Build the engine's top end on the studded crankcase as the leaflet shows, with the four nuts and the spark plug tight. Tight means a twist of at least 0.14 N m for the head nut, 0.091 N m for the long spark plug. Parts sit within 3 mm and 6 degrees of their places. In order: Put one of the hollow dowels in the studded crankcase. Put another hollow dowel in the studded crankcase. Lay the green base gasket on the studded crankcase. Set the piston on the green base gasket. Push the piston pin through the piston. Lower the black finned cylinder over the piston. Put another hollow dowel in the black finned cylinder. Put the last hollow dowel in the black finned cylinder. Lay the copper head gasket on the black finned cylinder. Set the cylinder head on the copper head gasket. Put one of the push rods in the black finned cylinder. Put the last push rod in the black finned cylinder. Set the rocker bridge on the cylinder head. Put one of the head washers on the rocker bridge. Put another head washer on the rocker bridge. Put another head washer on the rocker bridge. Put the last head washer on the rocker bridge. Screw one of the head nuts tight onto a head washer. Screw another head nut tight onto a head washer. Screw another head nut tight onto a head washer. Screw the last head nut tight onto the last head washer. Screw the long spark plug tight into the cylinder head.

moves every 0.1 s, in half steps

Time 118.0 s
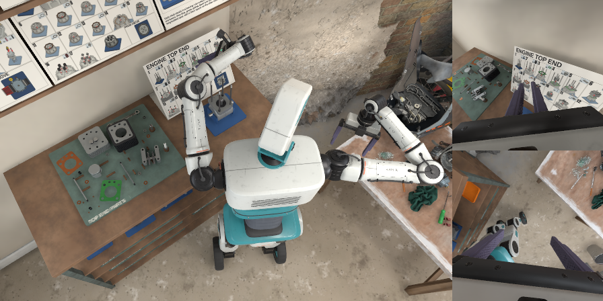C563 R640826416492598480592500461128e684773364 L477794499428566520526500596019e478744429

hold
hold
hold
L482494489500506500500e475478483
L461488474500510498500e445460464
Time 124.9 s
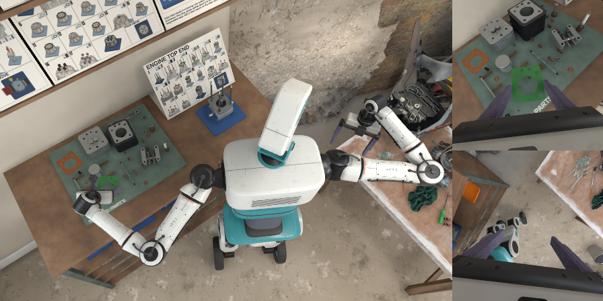C563 R640826416492598480592500461128e684773364 L380850376498585553600502501087e446806301

L504416516500500500500e483476502
L509416529501498502500e485478502
L513412547502494507500e484480504
L518410560503492511500
L522414569505490514500
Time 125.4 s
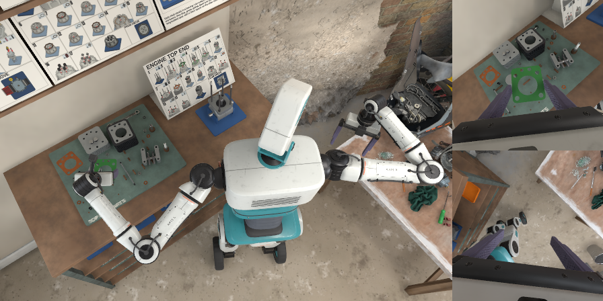C563 R640826416492598480592500461128e685773364 L384826388490583554599508506087e442799302

L525420574505490512500
L528426579508492510500e465478526
L531432582508492508500e461484531
L534436585511492507500e461480533
L540442588511492505500e457476541
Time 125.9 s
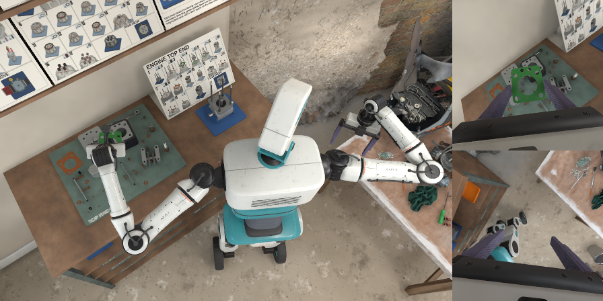C563 R640826416492598480592500461128e684773364 L392807410478578558597516516087e433792309

L543448591511492505500e455476546
L545450592511492505500e453474554
L552454589510492502500e451476564
L559460585511492499500
L564464582511492497500
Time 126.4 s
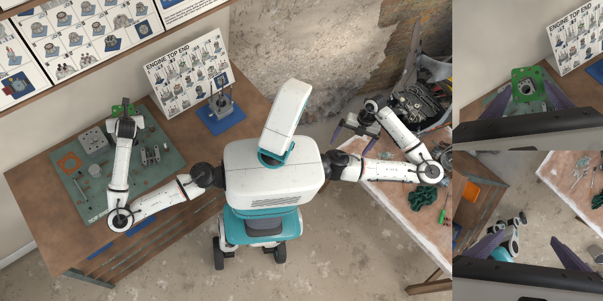C563 R640826416492598480592500461128e684773364 L407794434472572563596515525087e420785326

L568470581509492496500
L573472578509492496500
L577474577509492496500
L582478574508492494500
L587486571504492491500
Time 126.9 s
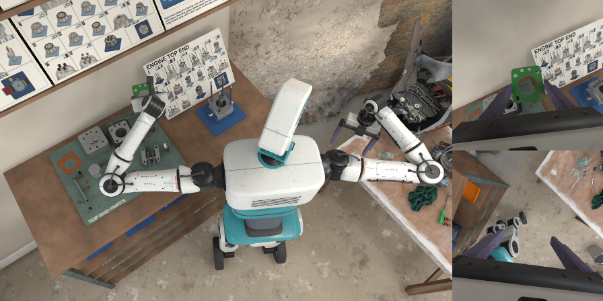C563 R640826416492598480592500461128e684773364 L428787455470569566594509534087e411779355

L590492568503492488500
L594494563503494488500e516478626
L597494557502494490500e527476622
L598494554501492490500e538474621
L599502548497492489500e548466611
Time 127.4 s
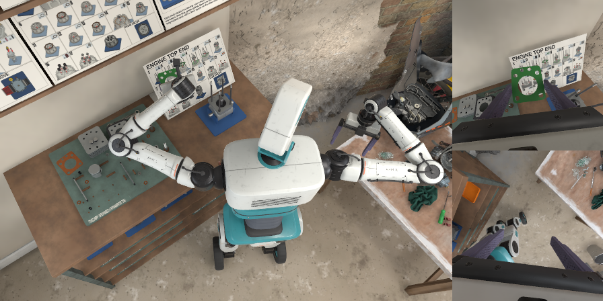C563 R640826416492598480592500461128e685773364 L454786471472572564591499541087e416773390

L600506544495492488500e555448592
L604510539493490488500e559436577
L607512533490490489500e567430569
L607516527488490491500e576428560
L604518522487490493500e582428552
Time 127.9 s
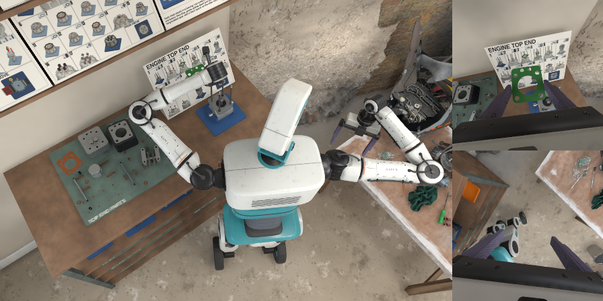C563 R640826416492598480592499461128e684773364 L483790479473580553586496551087e434756412

L599520517485490494500e587438547
L592522513485490494500e589450541
L572524510489492495500e572472533
L550522506492494498500e549492527
L526526502e524506518
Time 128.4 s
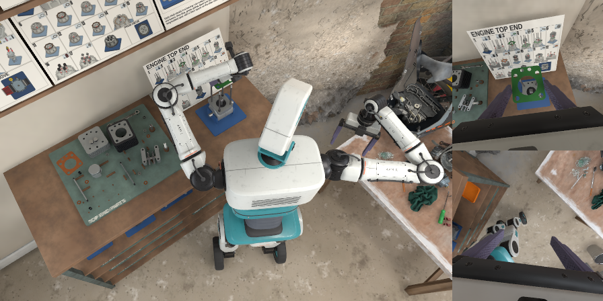C563 R640826416492598480592500461128e685773364 L503796482471586542582500558087e455745422

L510530502499500498500e504512509
L502520500
hold
L500500500
hold
L500502500
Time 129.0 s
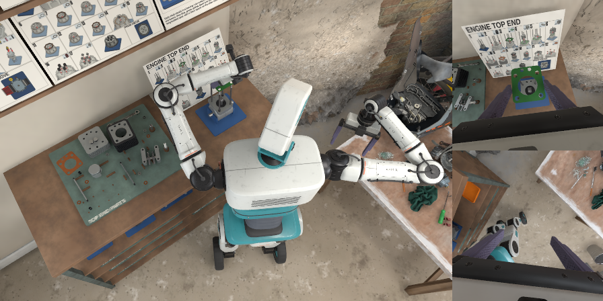C563 R640826416492598480592500461128e684773364 L503799482472586542582499558087e455746423

L502510500500498502500
L502520500501498502500
L502524500
L500526498
L500536498
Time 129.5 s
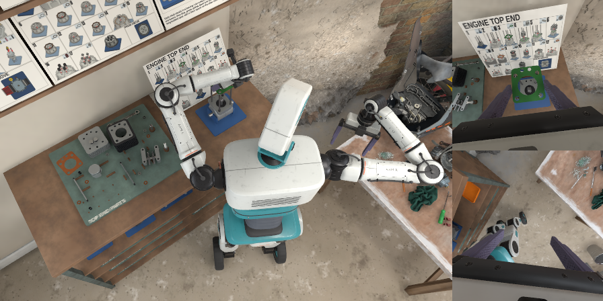C563 R640826416492598480592500461128e684773364 L504805482470586542581499558087e456748425

L500546500
L500556500
L498566500
L498570500
L500570500
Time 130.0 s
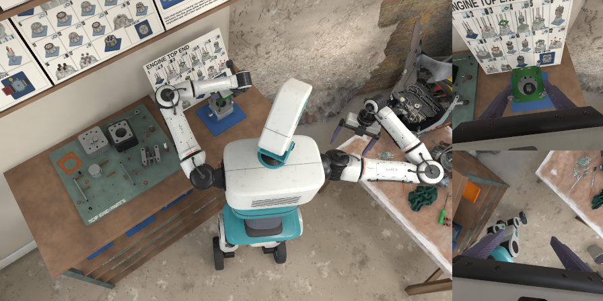C563 R640826416492598480592500461128e684773364 L503822482470586542581500559087e455755427

L500570500
L500568500
L500560498e506524510
L500550498e504518507
L500528498e501508502
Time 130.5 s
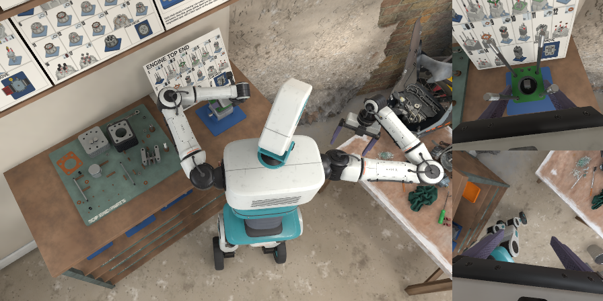C563 R640826416492598480592500461128e684773364 L503838482470586542581500558087e455763430

L498510500e498502500
Le500502500
hold
hold
L501504502
